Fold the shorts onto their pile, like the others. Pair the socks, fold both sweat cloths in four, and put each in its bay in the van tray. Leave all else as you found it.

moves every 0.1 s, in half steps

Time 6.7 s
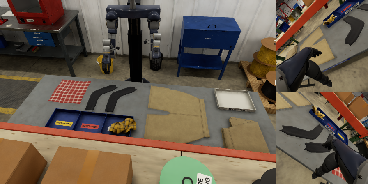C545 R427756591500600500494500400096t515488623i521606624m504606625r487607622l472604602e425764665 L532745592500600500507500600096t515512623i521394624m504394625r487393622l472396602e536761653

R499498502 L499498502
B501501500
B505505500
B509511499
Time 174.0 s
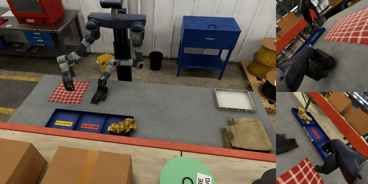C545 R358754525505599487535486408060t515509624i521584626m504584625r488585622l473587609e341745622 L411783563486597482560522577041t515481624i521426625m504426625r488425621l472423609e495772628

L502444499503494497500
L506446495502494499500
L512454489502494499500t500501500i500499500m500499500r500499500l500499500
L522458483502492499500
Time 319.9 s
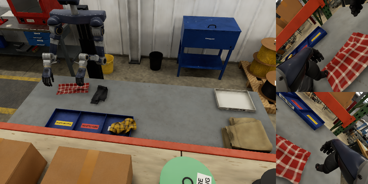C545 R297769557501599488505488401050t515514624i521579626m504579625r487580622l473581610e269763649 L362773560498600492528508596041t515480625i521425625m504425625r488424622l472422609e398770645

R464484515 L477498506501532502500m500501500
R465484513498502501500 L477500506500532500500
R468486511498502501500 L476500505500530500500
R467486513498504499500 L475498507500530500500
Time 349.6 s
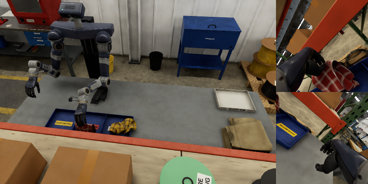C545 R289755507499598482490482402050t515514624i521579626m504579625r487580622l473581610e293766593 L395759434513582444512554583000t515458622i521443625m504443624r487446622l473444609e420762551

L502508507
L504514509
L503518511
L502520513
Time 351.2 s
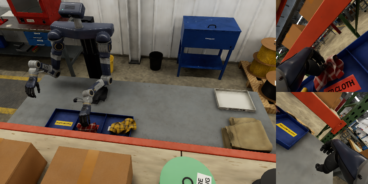C545 R289755507499598482490482402050t515514624i521579626m504579625r487580622l473581610e293766593 L396775445509584447513552585000t515458622i521443625m504443624r487446622l473444609e422768564

L503516518503502503500
L504516516503502503500
L504516516503502503500
L505516518505502504500
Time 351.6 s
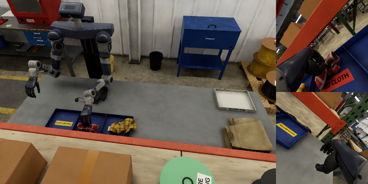C545 R289755507499598482490482402050t515514624i521579626m504579625r487580622l473581610e293766593 L397778448506586449513550586000t515458622i521443625m504443624r487446622l473444609e423769568

L505514518
L505514518503502503500
L503514518505502504500
L504512516505502504500
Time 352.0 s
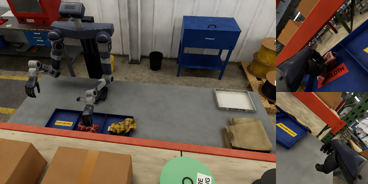C545 R289755507499598482490482402050t515514624i521579626m504579625r487580622l473581610e293766593 L397782452504588452513547587000t515458622i521443625m504443624r487446622l473444609e424770571

L502510515
L503506511504500501500
L502504507
hold
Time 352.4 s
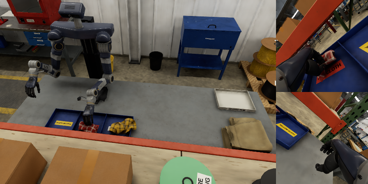C545 R289755507499598482490482402050t515514624i521579626m504579625r487580622l473581610e293766593 L398784454503589454513545588000t515458622i521443625m504443624r487446622l473444609e424770573

L501500502
hold
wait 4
L501482502502502501500
L504464501506502502500
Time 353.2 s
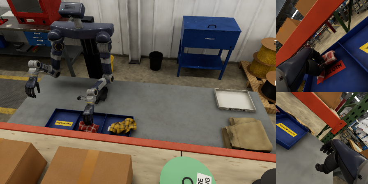C545 R289755507499598482490482402050t515514624i521579626m504579625r487580622l473581610e293766593 L398781455502590455513544589000t515458622i521443625m504443624r487446622l473444609e424770572

L504448499510502503500
L504436499510502503500
L504430499510500503500
L504430499508500502500
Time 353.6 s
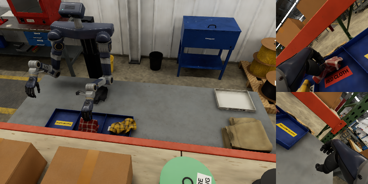C545 R289755507499598482490482402050t515514624i521579626m504579625r487580622l473581610e293766593 L399768454500592462513538592000t515458622i521443625m504443624r487446622l473444609e424768564

L506426502507500504500
L509422505507496504500
L511420505507494504500
L512422508505494504500
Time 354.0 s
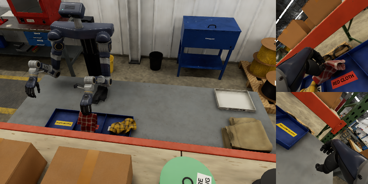C545 R289755507499598482490482402050t515514624i521579626m504579625r487580622l473581610e293766593 L400751455498594467509533594000t515458622i521443625m504443624r487446622l473444609e423763554

L514430510506494502500
L514440510504492501500e503474459
L518454511501490502500
L523466513501488502500
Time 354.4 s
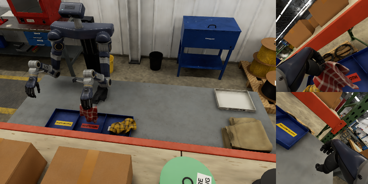C545 R289755507499598482490482402050t515514624i521579626m504579625r487580622l473581610e293766593 L404739457499595469503531595000t515458622i521443625m504443624r487446622l473444609e424758545

L534472518501482502500
L543474523500478500500
L550476529498474499500
L556480535498470499500
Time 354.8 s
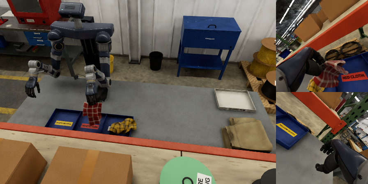C545 R289755507499598482490482402050t515514624i521579626m504579625r487580622l473581610e293766593 L414734463504595468485532594000t515458622i521443625m504443624r487446622l473444609e424757544

L561484541500468500500
L565484542501466498500
L567484540501466498500
L565488542501468498500
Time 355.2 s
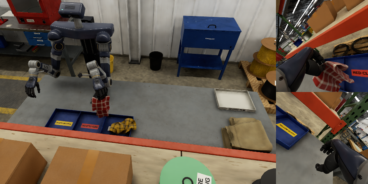C545 R289755507499598482490482402050t515514624i521579626m504579625r487580622l473581610e293766593 L429730472512595470462532587000t515458622i521443625m504443624r487446622l473444609e425758545

L561494543501472498500
L557498541501474498500
L556498543498476499500
L556498545498478499500
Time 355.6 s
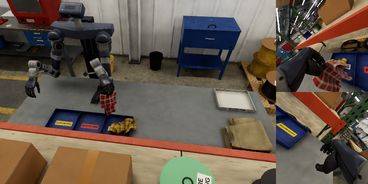C545 R289755507499598482490482402050t515514624i521579626m504579625r487580622l473581610e293766593 L441730481518594472446533577000t515458622i521443625m504443624r487446622l473444609e427760548

L554502551501478498500
L555502555501480498500
L555502555501480498500
L557502554500480500500
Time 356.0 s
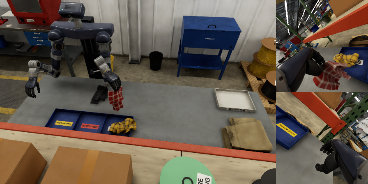C545 R289755507499598482490482402050t515514624i521579626m504579625r487580622l473581610e293766593 L454731493523594475435534568000t515458622i521443625m504443624r487446622l473444609e429762552

L555504554500482500500
L554506551501482498500
L553506547501482498500
L554506543498482499500
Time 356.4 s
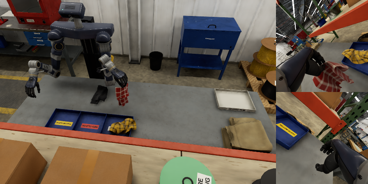C545 R289755507499598482490482402050t515514624i521579626m504579625r487580622l473581610e293766593 L466732504527594479426534558000t515458622i521443625m504443624r487446622l473444609e432764557

L553508534500482500500
L552510523500482500500
L551512511500482500500
L552516501501482502500
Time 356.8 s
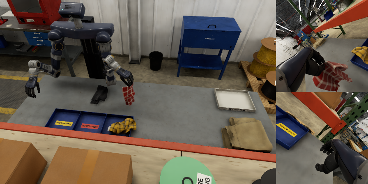C545 R289755507499598482490482402050t515514624i521579626m504579625r487580622l473581610e293766593 L478735508529594483419534547000t515458622i521443625m504443624r487446622l473444609e433766560

L549522489503484505500
L542528483504486507500
L532522484504490507500
L520514489501494504500
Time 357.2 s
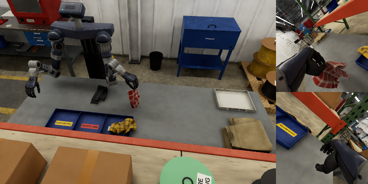C545 R289755507499598482490482402050t515514624i521579626m504579625r487580622l473581610e293766593 L486740504525596488413528540000t514458622i521443625m504443624r487446622l473444609e435765558

L510506495500496500500
L502500501500498500500
hold
hold
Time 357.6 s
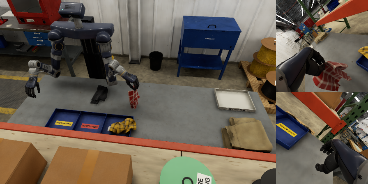C545 R289755507499598482490482402050t515514624i521579626m504579625r487580622l473581610e293766593 L487741504525596488412528539000t514458622i521443625m504443624r487446622l473444609e435765558

hold
hold
hold
hold
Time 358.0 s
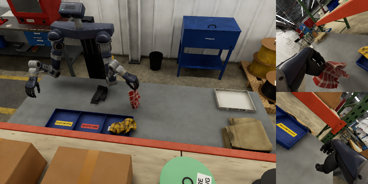C545 R289755507499598482490482402050t515514624i521579626m504579625r487580622l473581610e293766593 L487741504525596488412528539000t514458622i521443625m504443624r487446622l473444609e435765558

L504508499
L511516497
L518522497
L523526494
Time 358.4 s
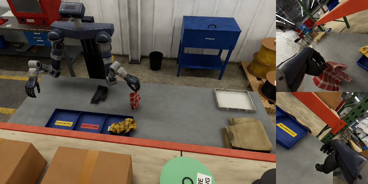C545 R289755507499598482490482402050t515514624i521579626m504579625r487580622l473581610e293766593 L490745503525596488412528539000t514458622i521443625m504443624r487446622l473444609e435766560

L525526493
L526524491501500498500
L526524491501498496500
L526524491501498496500
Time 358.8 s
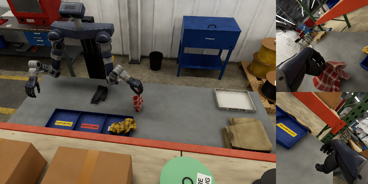C545 R289755507499598482490482402050t515514624i521579626m504579625r487580622l473581610e293766593 L495751500526596490412528539000t514458622i521443625m504443624r487446622l473444609e435767562

L528520489502500494500
L531516486502500494500
L531516486500498492500
L529518487500498492500
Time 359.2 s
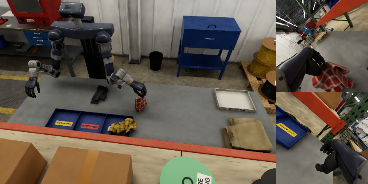C545 R289755507499598482490482402050t515514624i521579626m504579625r487580622l473581610e293766593 L502755497531595491414532539000t514458622i521443625m504443624r487446622l473444609e435767563

L528518489500498492500
L528514489500498492500
L529512487500500494500
L531512488498500493500
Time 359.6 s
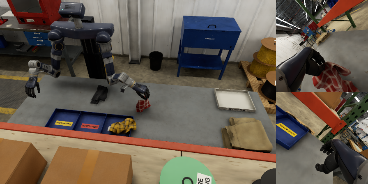C545 R289755507499598482490482402050t515514624i521579626m504579625r487580622l473581610e293766593 L508758494536593492415536538000t514458622i521443625m504443624r487446622l473444609e436767563

L531512488498498491500
L531512488500498492500e513498500
L531510486500498492500
L531512486498498491500
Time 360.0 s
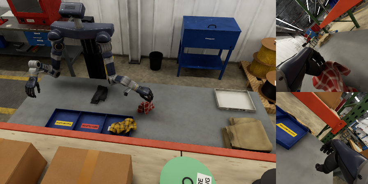C545 R289755507499598482490482402050t515514624i521579626m504579625r487580622l473581610e293766593 L516761491541591492417541537000t514458622i521443625m504443624r487446622l473444609e438766563

L531512486498498491500
L532510489499498489500
L532508489499500489500
L533508487498500491500
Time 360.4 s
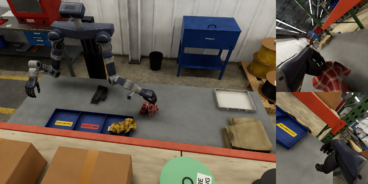C545 R289755507499598482490482402050t515514624i521579626m504579625r487580622l473581610e293766593 L524764487549587492420548536000t514458622i521443625m504443624r487446622l473444609e440765561

L533506487498498491500
L532504489499498489500
L531504486499498489500
L531504486498498491500
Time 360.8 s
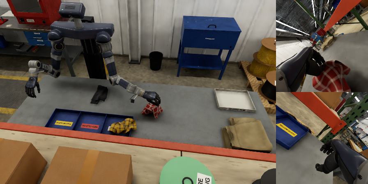C545 R289755507499598482490482402050t515514624i521579626m504579625r487580622l473581610e293766593 L532765484555583493423554535000t514458622i521443625m504443624r487446622l473444609e443764559

L529502487498498491500
L526502491498498491500
L518500495498500493500
L511498497499500496500
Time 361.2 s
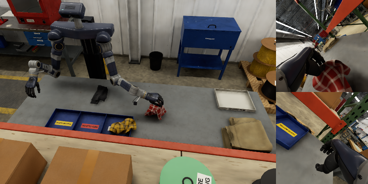C545 R289755507499598482490482402050t515514624i521579626m504579625r487580622l473581610e293766593 L537766481559580493426558533000t514458622i521443625m504443624r487446622l473444609e445762557

hold
hold
L499498502498500499500
hold
hold
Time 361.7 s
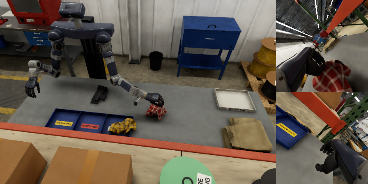C545 R289755507499598482490482402050t515514624i521579626m504579625r487580622l473581610e293766593 L538766481560580492426559533000t514458622i521443625m504443624r487446622l473444609e445762557

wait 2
L498500501
hold
L497498503
hold
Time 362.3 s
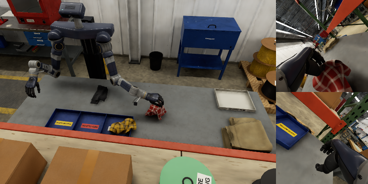C545 R289755507499598482490482402050t515514624i521579626m504579625r487580622l473581610e293766593 L537766481560580492426559533000t514458622i521443625m504443624r487446622l473444609e445762557

L499498502
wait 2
L499504502
L499510502
L499516502
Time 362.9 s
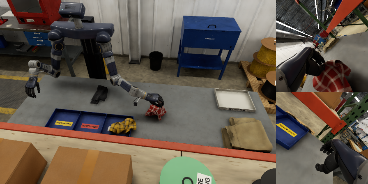C545 R289755507499598482490482402050t515514624i521579626m504579625r487580622l473581610e293766593 L537767481560580492426559533000t514458622i521443625m504443624r487446622l473444609e445762557

L499518502
L497516503499500502500
L494514507
L490512507501502504500
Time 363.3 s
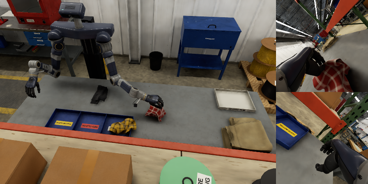C545 R289755507499598482490482402050t515514624i521579626m504579625r487580622l473581610e293766593 L537771482559580492426558533000t514458622i521443625m504443624r487446622l473444609e444763559

L486512506500502508500
L483512510499502510500
L480512511501504511500
L482510511502502509500
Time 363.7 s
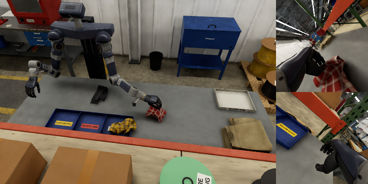C545 R289755507499598482490482402050t515514624i521579626m504579625r487580622l473581610e293766593 L533774483553584491422552535000t514458622i521443625m504443624r487446622l473444609e442764560

L484512512501502511500
L485514510500502513500
L486516511500502513500
L486516511500502513500
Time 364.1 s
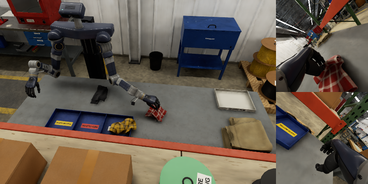C545 R289755507499598482490482402050t515514624i521579626m504579625r487580622l473581610e293766593 L529778485545589491419545537000t515458622i521443625m504443624r487446622l473444609e441765562

L486516511500502513500
L490514507500502515500
L492514506502502515500
L494512507502502515500
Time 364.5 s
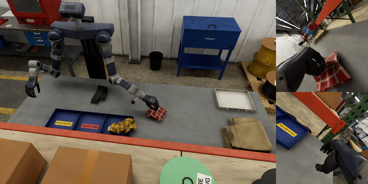C545 R289755507499598482490482402050t515514624i521579626m504579625r487580622l473581610e293766593 L527782486535593491415536538000t515458622i521443625m504443624r487446622l473444609e441765562

L496514505502502515500
L497512503502500515500
L498510501502500515500
L499510502502502515500
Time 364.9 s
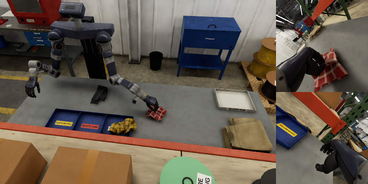C545 R289755507499598482490482402050t515514624i521579626m504579625r487580622l473581610e293766593 L525785487524597492412525539000t515458622i521443625m504443624r487446622l473444609e443764560

L501510502500502513500
L501504502501500511500
L501502502
L501500502501500502500
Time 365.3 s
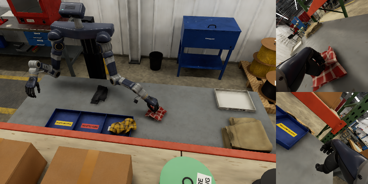C545 R289755507499598482490482402050t515514624i521579626m504579625r487580622l473581610e293766593 L526787487516598493410518540000t515458622i521443625m504443624r487446622l473444609e444763559

hold
hold
hold
L502498499498500499500
L507500496497500497500
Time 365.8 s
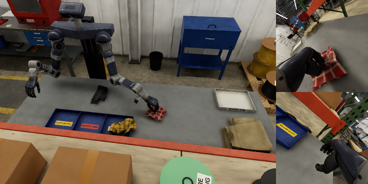C545 R289755507499598482490482402050t515514624i521579626m504579625r487580622l473581610e293766593 L526787487516598493410517540000t515458622i521443625m504443624r487446622l473444609e445763558

L514500496497500495500
L519498493497500495500
L519498491497500495500
L517500490497500495500
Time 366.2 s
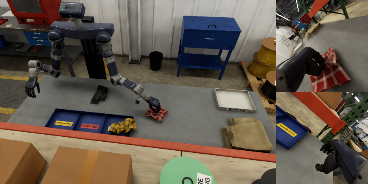C545 R289755507499598482490482402050t515514624i521579626m504579625r487580622l473581610e293766593 L529787485519598491411521540000t515458622i521443625m504443624r487446622l473444609e446762557

L519498491497500495500
L519498493
L519500493497500497500
L521498494497500495500
